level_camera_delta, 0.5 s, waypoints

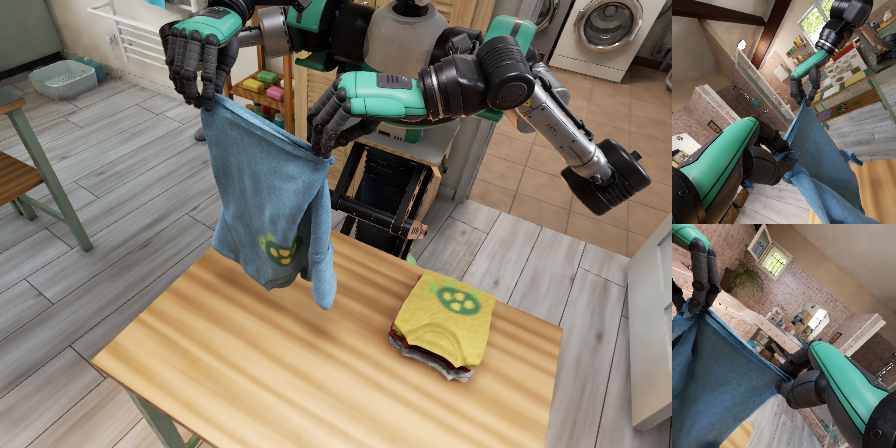R -165 303 550, -14 86 -49, -23 -51 -83, 0, tips 17 45 122, 22 57 126, 4 55 124, -12 50 122, -28 53 109. L 8 303 463, -50 87 3, 86 50 -4, 0, tips 16 -42 123, 21 -58 126, 4 -56 126, -13 -53 123, -28 -51 109. Base. Camera 745, 4 70 71, 100 -6 0

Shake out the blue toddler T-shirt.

R498500500500500500500t501516492i498484494m500495498r500500500l500500500 L502500498500499500499t502476489i499516493m501510495r501506497l500499500 B500500500
